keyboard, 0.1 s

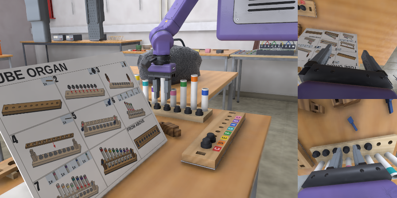R 45 247 934, 0 100 0, -87 0 49, 34. L -121 3 409, 0 100 0, -55 0 -83, 94. Base. Camera 330, -1 27 96, 100 2 0

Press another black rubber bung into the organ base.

R> a13 f1 w10
